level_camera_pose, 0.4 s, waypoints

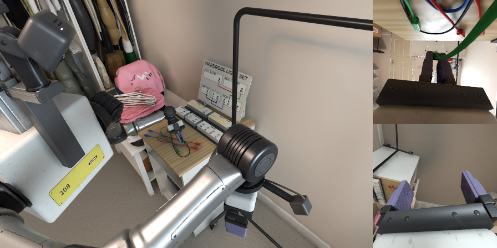R 68 441 245, 0 100 0, -40 0 -92, 94. L -132 857 921, 34 67 -66, 92 -9 39, 12. Base. Camera 937, -7 63 78, 99 12 0
R517610311500600500460500408094 L467714480534567434592491539012 B500500500

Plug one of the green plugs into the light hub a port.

L472708484529579446596479521000
